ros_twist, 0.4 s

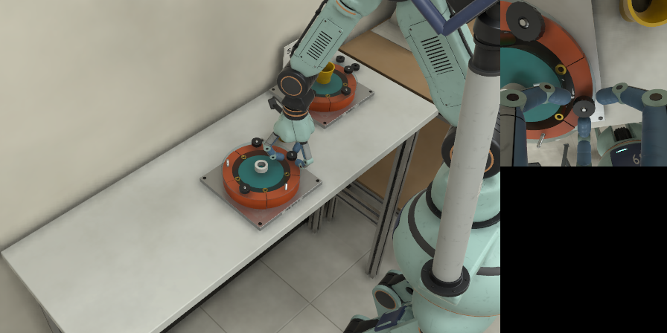R 362 64 891, 0 0 -100, -76 -66 0, 35, tips 0 -26 133, 23 13 133, -21 13 133. Base. Camera -186 945 1932, 42 -55 -72, -79 -61 1

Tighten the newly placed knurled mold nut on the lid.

twist: {linear: {x: 0.000, y: 0.000, z: 0.000}, angular: {x: 0.00, y: 0.00, z: 0.71}}
gripper: {position: 0.035}
thumb: {thumb_x: 0.000, thumb_y: 0.000, thumb_z: 0.000}
index: {index_x: -0.002, index_y: -0.001, index_z: 0.000}
middle: {middle_x: 0.000, middle_y: 0.000, middle_z: 0.000}
cmd_vel: {linear: {x: 0.000, y: 0.000}, angular: {z: 0.000}}
